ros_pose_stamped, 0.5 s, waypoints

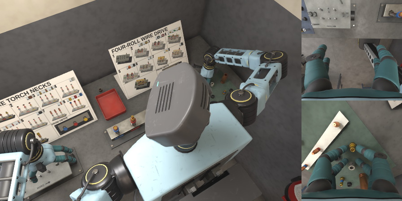R 416 -443 26, 0 0 -100, 71 -70 0, 17, tips 19 -16 131, 19 17 131, -19 17 131, -19 -17 131. L 244 373 333, 0 0 -100, 0 -100 0, 112, tips 19 66 131, 19 -66 131, -19 -66 131, -19 66 131. Base. Camera -88 165 1079, 45 -23 -86, -49 -87 -2
right_pose: {position: {x: 0.4157, y: -0.4430, z: 0.0261}, orientation: {x: 0.923, y: 0.385, z: -0.003, w: 0.001}}
right_gripper: {position: 0.0169}
right_thumb: {thumb_x: 0.0185, thumb_y: -0.0162, thumb_z: 0.1313}
right_index: {index_x: 0.0186, index_y: 0.0169, index_z: 0.1310}
right_middle: {middle_x: -0.0186, middle_y: 0.0173, middle_z: 0.1309}
right_ring: {ring_x: -0.0186, ring_y: -0.0168, ring_z: 0.1313}
left_pose: {position: {x: 0.2443, y: 0.3731, z: 0.3331}, orientation: {x: 1.000, y: 0.000, z: -0.001, w: 0.000}}
left_gripper: {position: 0.1117}
left_thumb: {thumb_x: 0.0186, thumb_y: 0.0661, thumb_z: 0.1310}
left_index: {index_x: 0.0186, index_y: -0.0661, index_z: 0.1310}
left_middle: {middle_x: -0.0186, middle_y: -0.0661, middle_z: 0.1310}
left_ring: {ring_x: -0.0186, ring_y: 0.0661, ring_z: 0.1310}
base: {forward: 0.0000, left: 0.0000, turn_left: 0.000}

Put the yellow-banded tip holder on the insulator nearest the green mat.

right_pose: {position: {x: 0.4159, y: -0.4431, z: 0.0260}, orientation: {x: 0.923, y: 0.385, z: -0.003, w: 0.001}}
right_gripper: {position: 0.0000}
right_thumb: {thumb_x: 0.0185, thumb_y: -0.0084, thumb_z: 0.1310}
right_index: {index_x: 0.0186, index_y: 0.0112, index_z: 0.1307}
right_middle: {middle_x: -0.0186, middle_y: 0.0099, middle_z: 0.1309}
right_ring: {ring_x: -0.0186, ring_y: -0.0071, ring_z: 0.1312}
left_pose: {position: {x: 0.2444, y: 0.3730, z: 0.3332}, orientation: {x: 1.000, y: 0.000, z: -0.001, w: 0.001}}
base: {forward: 0.0000, left: -0.0001, turn_left: 0.000}
